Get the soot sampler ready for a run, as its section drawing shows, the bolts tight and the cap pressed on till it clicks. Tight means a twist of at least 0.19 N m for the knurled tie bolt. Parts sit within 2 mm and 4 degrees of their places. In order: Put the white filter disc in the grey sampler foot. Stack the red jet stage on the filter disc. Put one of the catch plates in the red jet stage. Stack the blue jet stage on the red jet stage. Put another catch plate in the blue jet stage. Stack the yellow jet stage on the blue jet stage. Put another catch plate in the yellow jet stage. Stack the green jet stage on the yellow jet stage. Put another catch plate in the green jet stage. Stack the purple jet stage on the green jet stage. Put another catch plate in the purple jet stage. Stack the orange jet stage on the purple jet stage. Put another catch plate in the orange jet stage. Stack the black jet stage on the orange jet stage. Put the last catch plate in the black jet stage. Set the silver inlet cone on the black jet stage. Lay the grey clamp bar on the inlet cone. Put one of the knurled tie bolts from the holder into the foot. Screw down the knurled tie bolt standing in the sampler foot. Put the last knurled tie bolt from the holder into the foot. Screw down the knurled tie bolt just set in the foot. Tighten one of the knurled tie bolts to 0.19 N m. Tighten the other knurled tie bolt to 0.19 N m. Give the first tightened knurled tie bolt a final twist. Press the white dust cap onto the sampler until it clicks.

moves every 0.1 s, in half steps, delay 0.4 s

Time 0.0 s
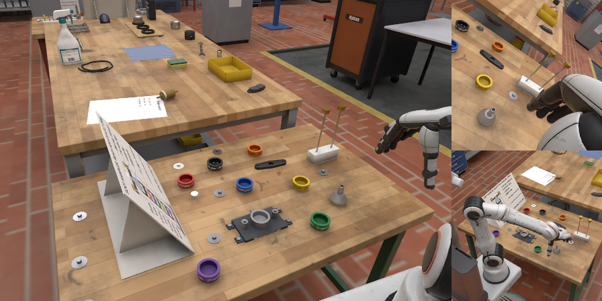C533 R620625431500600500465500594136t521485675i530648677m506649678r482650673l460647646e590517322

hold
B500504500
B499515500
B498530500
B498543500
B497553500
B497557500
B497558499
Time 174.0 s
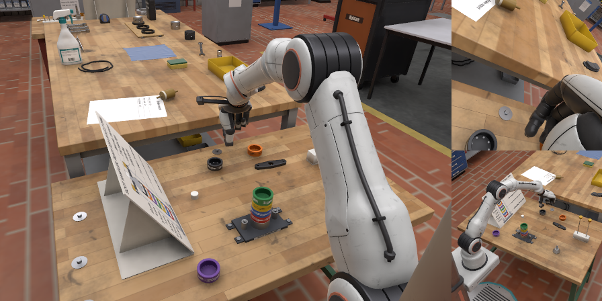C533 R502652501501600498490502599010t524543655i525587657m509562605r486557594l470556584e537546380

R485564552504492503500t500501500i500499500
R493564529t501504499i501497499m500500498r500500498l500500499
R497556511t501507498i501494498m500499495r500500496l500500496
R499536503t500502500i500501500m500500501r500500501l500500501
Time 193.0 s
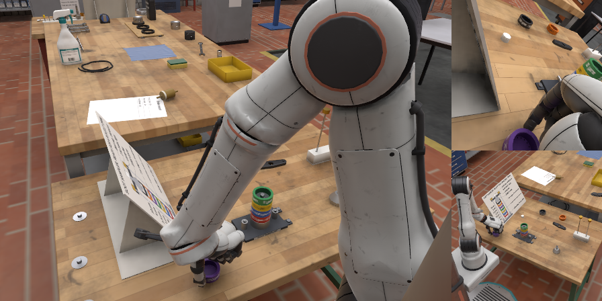C533 R492675386500600500533500594033t522528677i522605678m509562605r486557594l470556585e530521330

Rt501513498i501489498r500500496
Rt501513498i501488498m500500495r500500496l501501496
Rm500500495r500500496l501501496
R503492501r500500496
R503484501m500500496r500501496l500501497
R504470503m500500496r500501496l500500497
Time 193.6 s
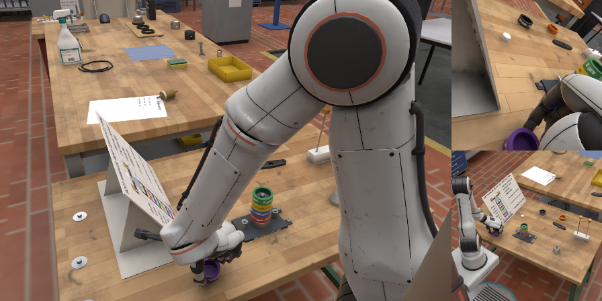C533 R492675386500600500533500594031t522530676i522604678m509561601r486557591l470556582e530521330

R506458503
R507442505m501501496r499501496l500501497
R510432506
R518428515
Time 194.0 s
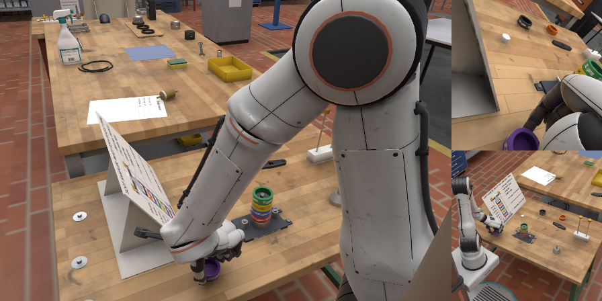C533 R492674386500600500533500594030t522530677i521604678m509561596r486557586l470557578e532520329

R526430527m500502498r500502498l500501498
R533438539
R539448547
R545456553r499502499
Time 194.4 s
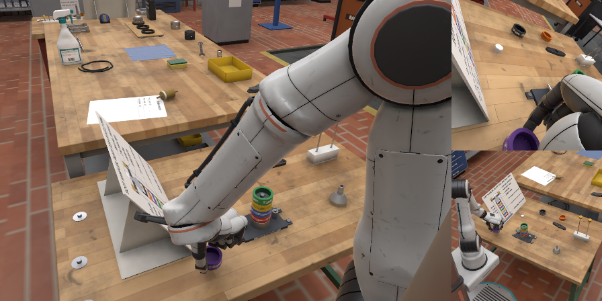C533 R493662387500600500533500594031t522530677i521604678m510562591r486558581l469558574e543517323

R545462553
R546464555
R544466555
R545468557
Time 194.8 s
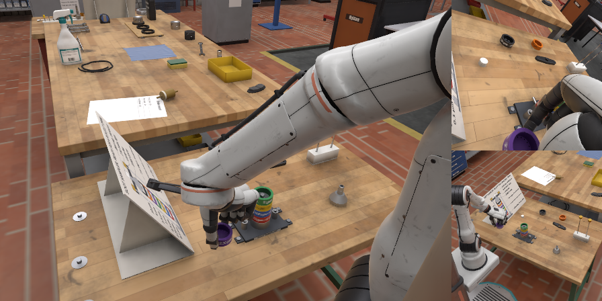C533 R500649394500600499533501594032t522530677i521604678m510564589r486560579l469559572e556516315

R548476558
R549482560
R549490560
R546498559
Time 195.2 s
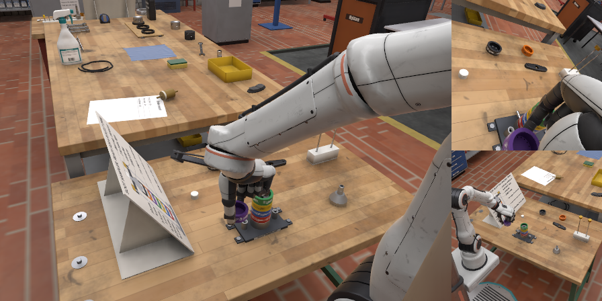C533 R510641406499600499533501594032t522530677i521604678m510564589r485561579l469559572e559516311

R545506557
R533512543
R522516531
R511516517
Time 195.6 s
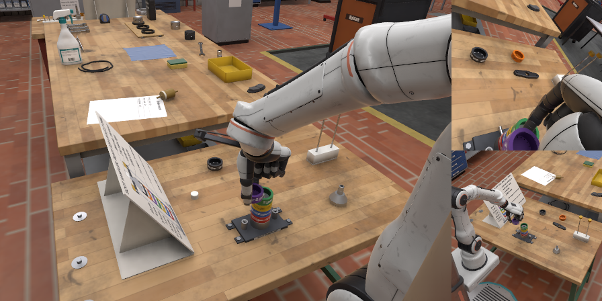C533 R520638419499600499533502594032t522530677i521604678m510564589r485561579l469559572e557516312

R503514505
R499508498
hold
hold
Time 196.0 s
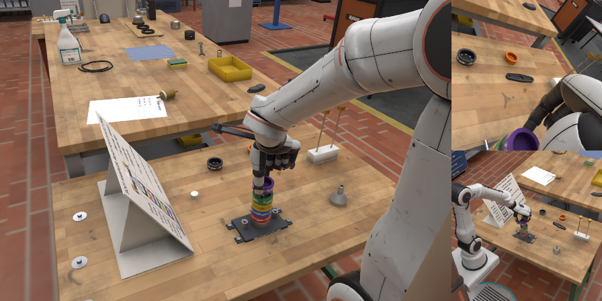C533 R527640429500600499533501594032t522530677i521604678m510564589r485561579l469559572e554516319

hold
R500502500
R502504499
R502506499
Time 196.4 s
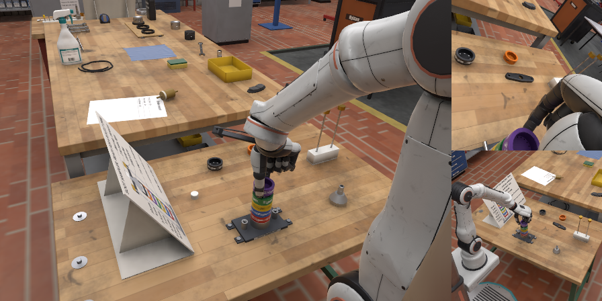C533 R528642430500600500533500594032t522530677i521604678m510564589r485561579l469559572e553516321

R502504499
R500502500
R500502500
hold
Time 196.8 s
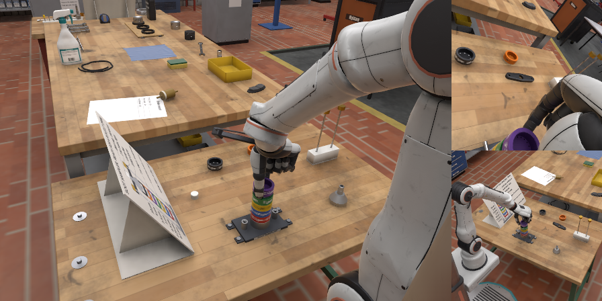C533 R528643430500600500533500594032t522530677i521604678m510564589r485561579l469559572e553516322

hold
R501500497
hold
hold
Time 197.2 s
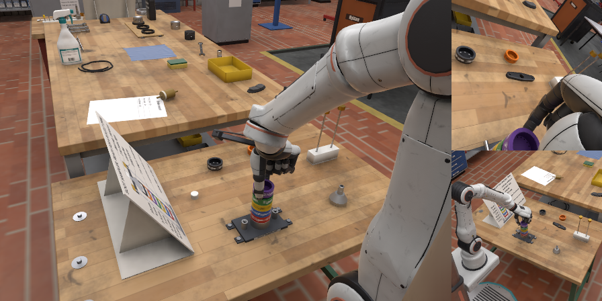C533 R528644430500600500533500594032t522530677i521604678m510564589r485561579l469559572e553516323

hold
R502500499
hold
hold
R501500497
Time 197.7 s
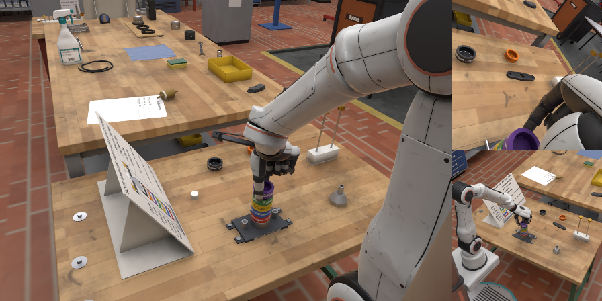C533 R527645430500600500533500594032t522530677i521604678m510564589r485561579l469559572e553516323

R501502497
hold
hold
hold
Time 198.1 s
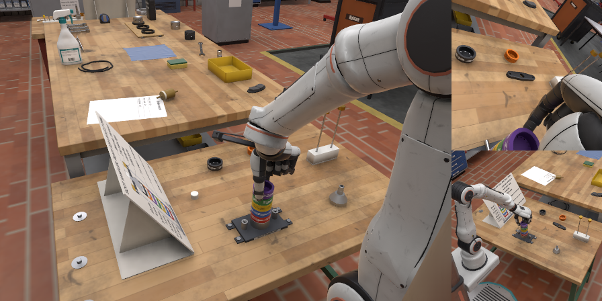C533 R528645430500600500533500594032t522530677i521604678m510564589r485561579l469559572e553516323

hold
hold
hold
R502498499
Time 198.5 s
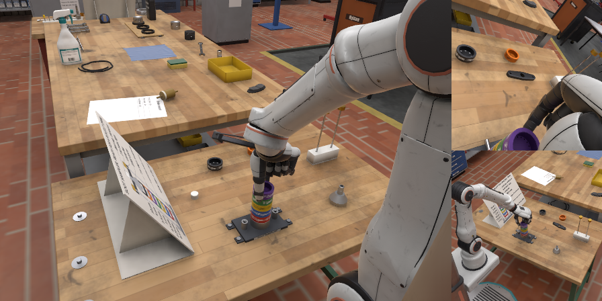C533 R528645429500600500533500594032t522530677i521604678m510564589r485561579l469559572e553516323

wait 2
Rt500506499i501494499
Rt499500500i500499500
Rt500499500i500501500
Rt500498500i500502500
Rt500498500i500502500
Rt500497500i500502500
Rt500494500i500505500m500499506r500498505l501498505
R502500499i500504500m500499508
Rm499499508r500498510l501497508
Rm499500508r500498507l500499505
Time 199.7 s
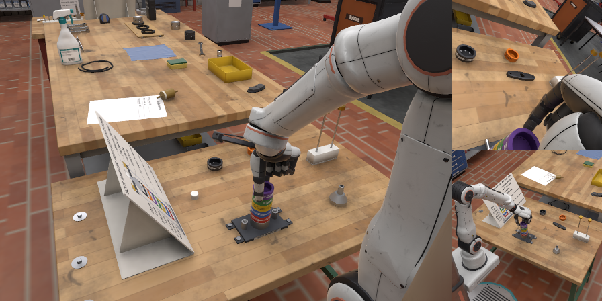C533 R528645429500600500533500594036t521528677i521606678m510564589r485561579l469559572e553516323

Rm499499508r500500505l500500504
Rr500500503l500500502
Rr500500503l501500502
Rm500500501l501500502
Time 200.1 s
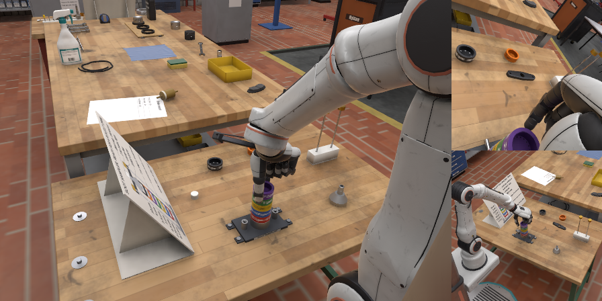C533 R528645429500600500533500594043t521522677i521610678m509563597r486558587l469556579e553516323

Rr500499502l501500502
R501494497m500500501
R501486497l500499501
R502474499l500499501
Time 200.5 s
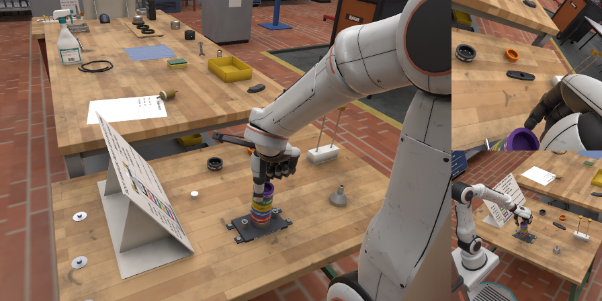C533 R528645429500600500533500594042t521522677i521610678m508562604r486558592l469556582e553516323

R500462500
R500460500
R500468500
R502482499
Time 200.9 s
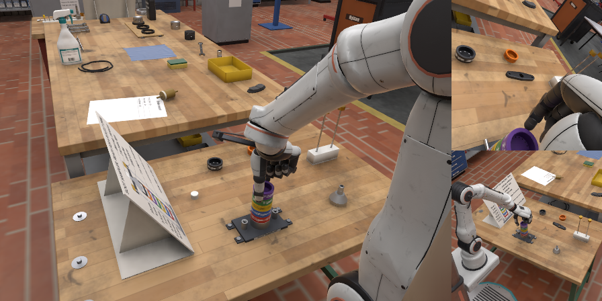C533 R528643429500600500533500594042t521522677i521611678m508562605r486557593l470556584e553516322

hold
hold
hold
Rt500499500i500502501
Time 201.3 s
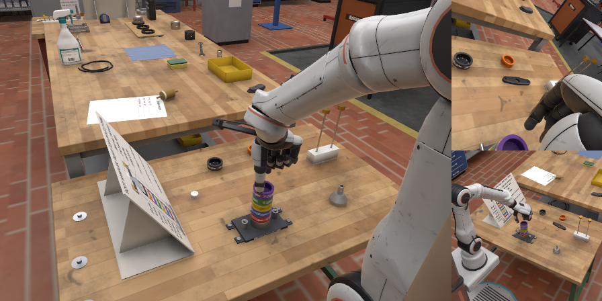C533 R528636429500600500533500594042t521522677i521611678m508562605r486557593l470555585e555516317

Rt500491501i500512502
Rt500479502i500524502
Rt500471500i500527499
Rt501477499i501524496
Rt500482497
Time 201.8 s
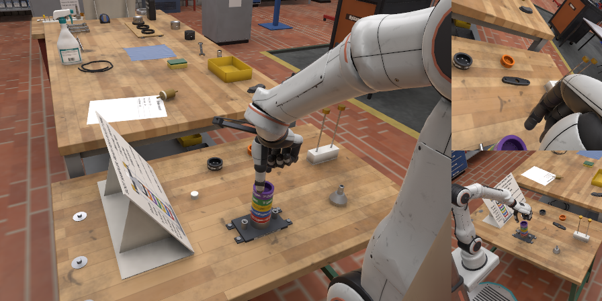C533 R528636429500600500533500594044t521522677i521612678m508562605r486557593l470555585e555516316

Ri500508498
hold
hold
hold
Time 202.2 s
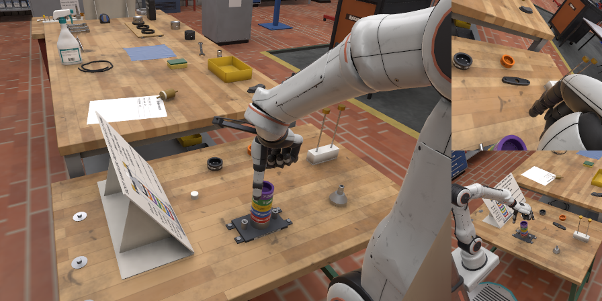C533 R528636429500600500533500594090t522491677i522644677m508562605r486557593l470555585e555516316

R496494497t500510502i500494502
R489488492500498500500t500515501i500489502
R479478487500494500500t500515501i500489502
R468468479500492500500t500510500i500489500
R455458472500490500500t500511500i500490500
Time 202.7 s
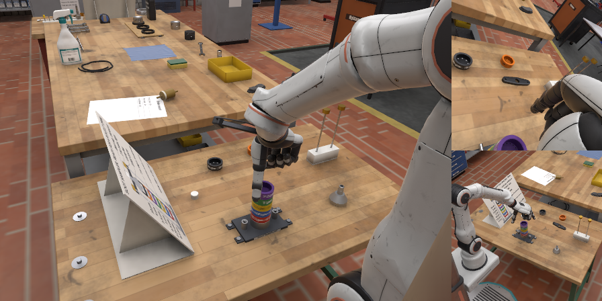C533 R528636429500600500533500594099t521484675i522649676m508562605r486557593l470555585e555516316

R445450466498488501500t500512500i500490500
R433438462498484501500t500511500i500489500
R428432457498482501500t500510500i500490500
R426432456498482501500t500509498i500490499
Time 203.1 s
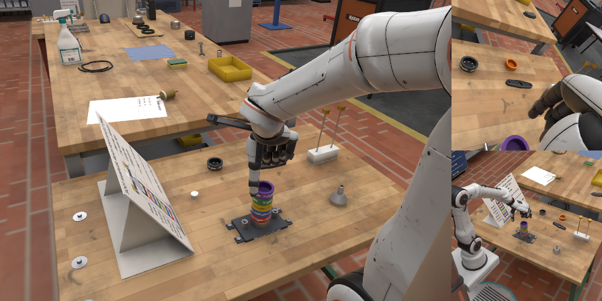C533 R523631426500600500530500595076t522501677i522636678m508562605r486557593l470555585e557516313

R420432455496480502500t500509494i500489495
R418438451496480500500t500509489i500488489
R415446446496480502500t501509484i501488481
R414456444496478502500t500504491i502489484
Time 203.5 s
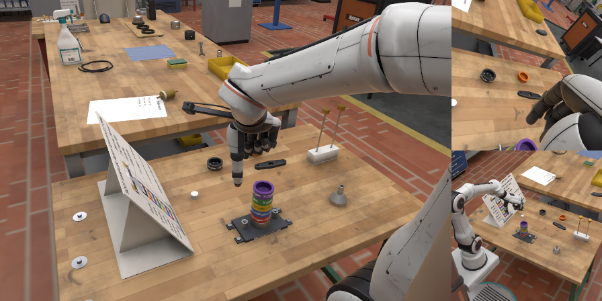C533 R510619418501600501520499598056t522514677i522621678m508562605r486557593l470555585e562517305

R408462441496476502500t501504490i502490490
R409474438496478502500t502508493i502490497
R410482436496478502500t502512494i501490499
R409488434496476502500i500495500
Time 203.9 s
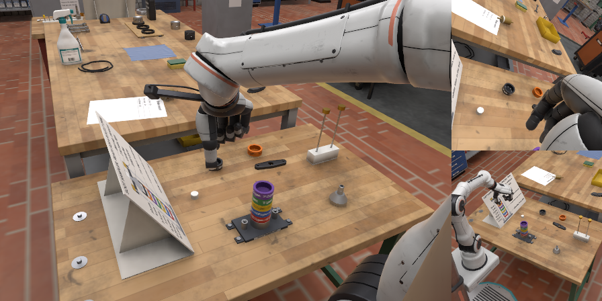C533 R492606408501600501506499600034t522527666i522605666m508562605r486557593l470555585e567517304

R407492435496476502500t500506500i500495500
R409496434496476502500t500504500i500495500
R408496432496476502500t500501500i500499499
R410494433497476504500t500500499i500496499m500500499r500500499l500500499
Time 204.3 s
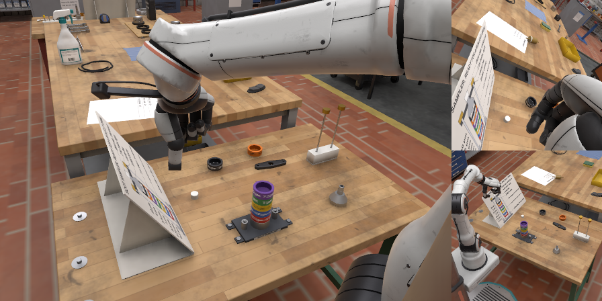C533 R473599394501600501490499599019t524536655i525593657m508562605r486557593l470555585e568517308

R410496433497476504500i500498500m500501500r500500501l501500500
R414508435496478502500t500504500
R417526436496478502500t500505501r500500501l500500501
R427554447497480504500t501503499i501496498m500500499r500500499l500500499
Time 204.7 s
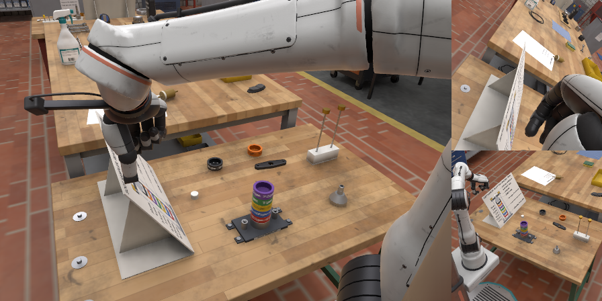C533 R453598380502600501472500596010t524543655i525588657m509561605r486557593l470555585e562516313

R444576460499486503500t500501500i500499499m500500501r500501500l500501500
R465598474499490503500t500501499i500497499m500500501r500500499
R483608489t500504499i500496499m500500498r500501497l500501497
R497614499497498504500t500499500i500499500m500500501r500499500l500499500
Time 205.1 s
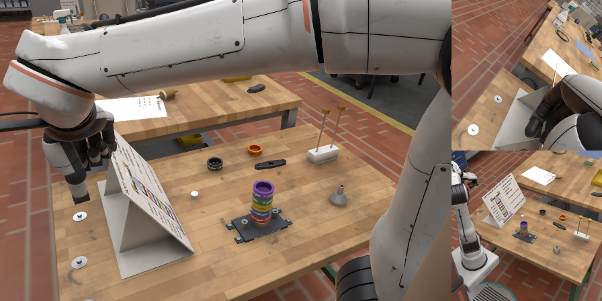C533 R434600366502600501457500590008t524545655i525587657m509562605r486557594l470555585e552516317

R502614504t500500501i500502501r500500501l500499501
R505614504
R503614505
R503612505
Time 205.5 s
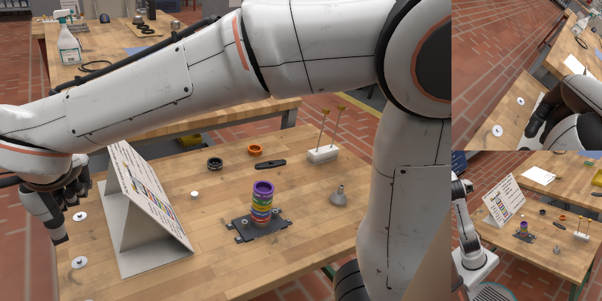C533 R425619360502600501450500587004t524547654i525585656m509561604r486557593l470556584e540517318

R505612504
R505604502
R504592500
R504576500
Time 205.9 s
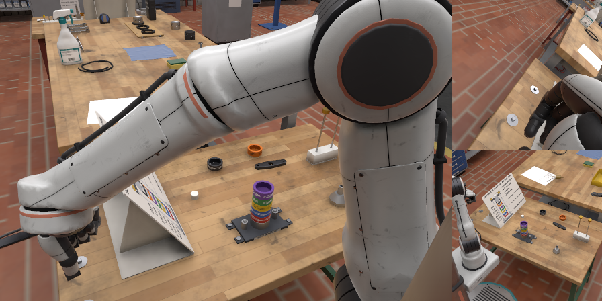C533 R425644360501600500450501586005t524547655i525586657m509561606r486557594l470555585e529520321

R503560501
R503538501
R503522501
R502508499
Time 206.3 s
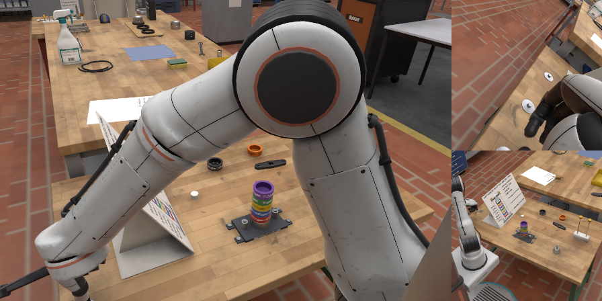C533 R425666361501600500450501586005t524547655i525586657m509561606r486557594l470555585e515526324

hold
hold
hold
R503502501
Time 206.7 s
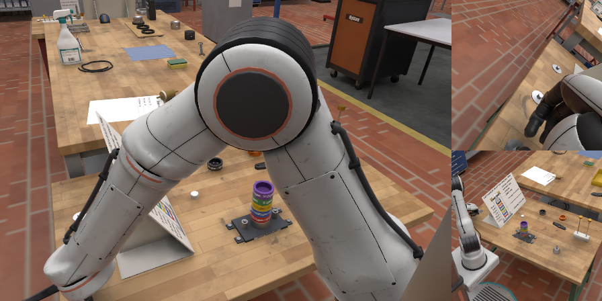C533 R425675361501600500450501586005t524547655i525586657m509561606r486557594l470555585e509530325

R504506500
R504510500
R504508500
R503508501
R502508499
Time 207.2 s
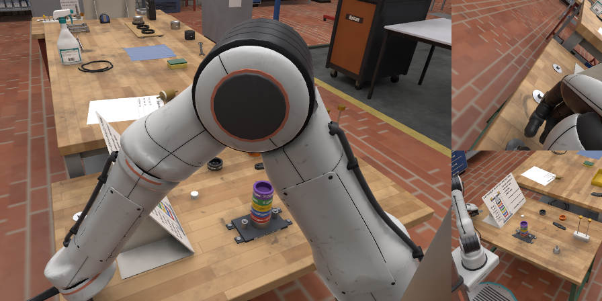C533 R425676361501600500450500586005t524547655i525586657m509561606r486557594l470555585e508530325

R502508499
R502508499
R502508499
R502506499
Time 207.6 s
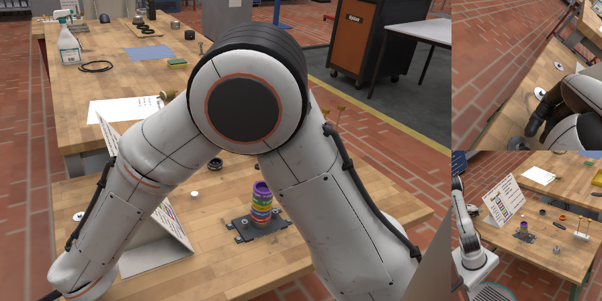C533 R426678361501600500450500586005t524547655i525586657m509561606r486557594l470555585e507531325

R500502500
R501502502
R503502501
hold
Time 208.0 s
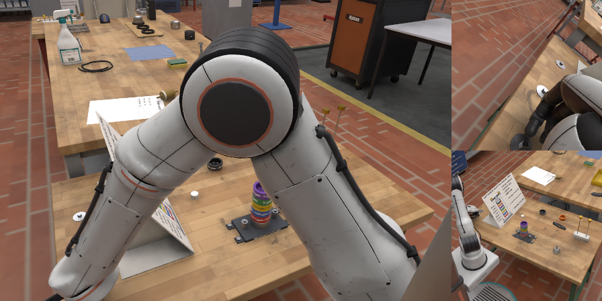C533 R426680361501600500450500586005t524547655i525586657m509561606r486557594l470555585e505532325

R502500499
R502500499
R502500499
hold
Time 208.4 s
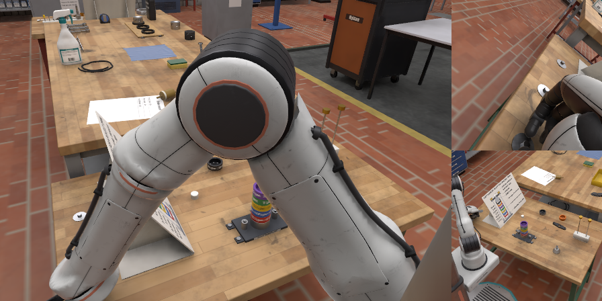C533 R425681361501600500450500586005t524547655i525586657m509561606r486557594l470555585e505532326

Ri499499500
hold
Rt500503500i500497500
Rt500505500i501495500
Ri501495500
Rt500504500i501495500
Rt500498500i500495500
Rt500499499i500499499
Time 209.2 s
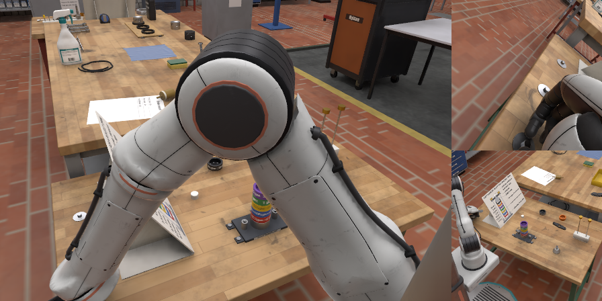C533 R425681361500600500450500586004t524548655i525586657m509561605r486557594l470555585e504532325

Rt500501499i500499499m500500497r500500497l500501498
Rm500500496r500500496l501500496
Rt500503499i500498499m500500495r500500496l501501496
Rm500500496r500501496l501501496
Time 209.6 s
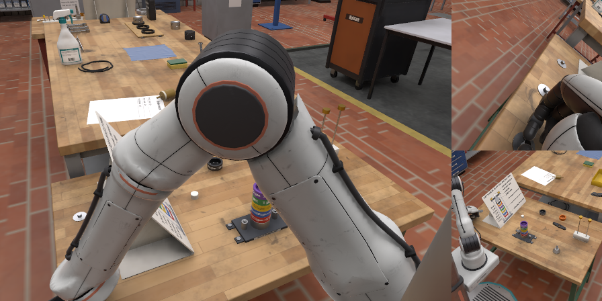C533 R425681361500600500450500586000t524551655i526580657m509561605r486557594l470555585e505532325

R503496501m500500496r500501497
R503492501m500501497r500501497
R502486499l500500499
R502482499i500499500
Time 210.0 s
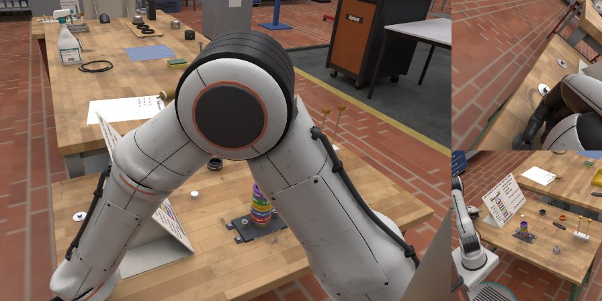C533 R425682361501600500450500586000t524551654i526580656m509561602r486557590l470556581e504532325

R502476499m500500499
R500474500
R500476500t500502500i500499500
R503480501
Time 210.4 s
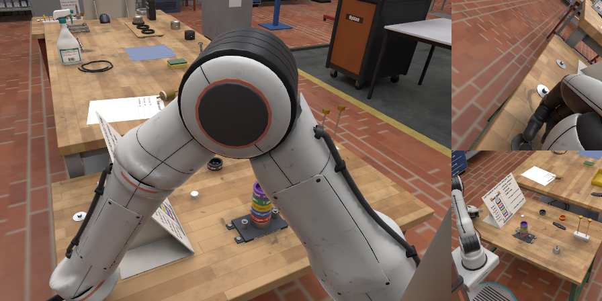C533 R426680361501600500450500586000t524552654i526579656m509562597r486558587l470557579e505532325

R503488501
Ri500498499
hold
hold
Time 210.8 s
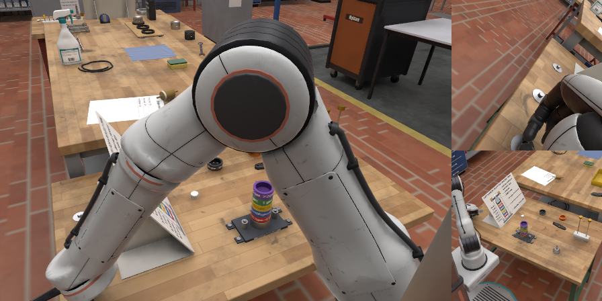C533 R425675361500600500450500586000t524552654i526579656m509562597r486558586l470557578e509530325

R502492499i500497499
R502486499
R503474501
R503464501
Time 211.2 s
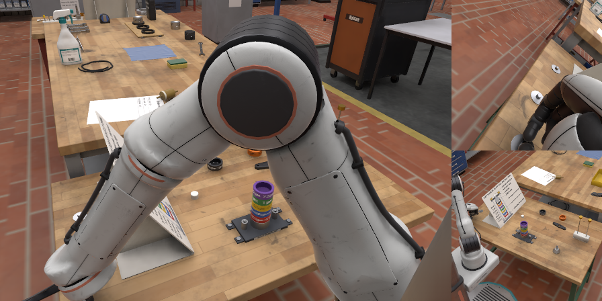C533 R425674361501600500450500586000t524553654i526579657m509562597r486558586l470557578e510529324

R502450499
R501440497
R501426497
R502416499
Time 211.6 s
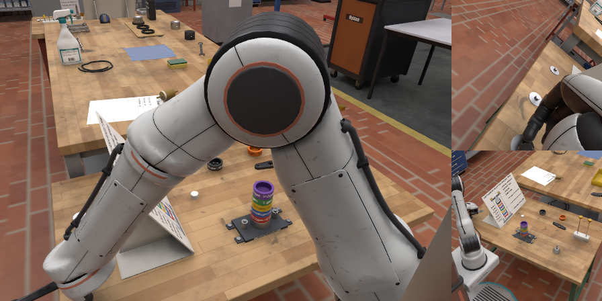C533 R425671361500600500450500586000t524552655i526579657m509562596r486558586l470557578e512528324

R502404499
R501402497
R498398496
R499400498
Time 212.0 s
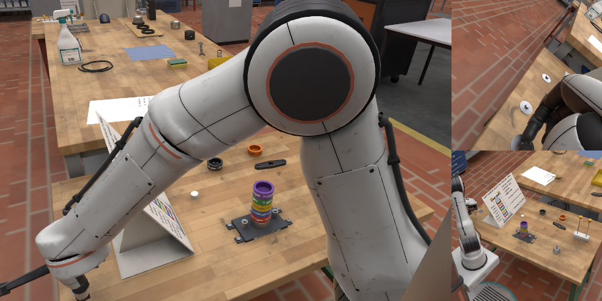C533 R425659360500600500450500587000t524552655i526579657m509562596r486558586l470557578e520523322

R499402498
R502402499
R504400500
R509400504499502498500
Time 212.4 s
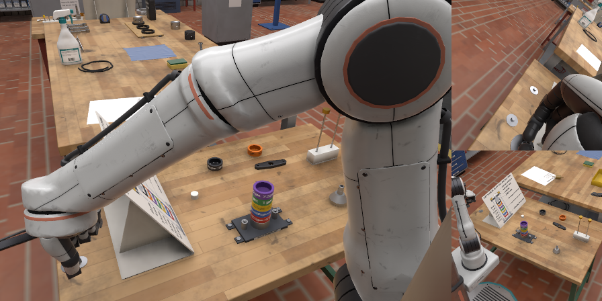C533 R425638360500600500450500587000t524552655i526579657m509562596r486558586l470557578e533519320

R522408515499506498500
R536416528500508500500
R554436541500512500500
R568454549499518498500
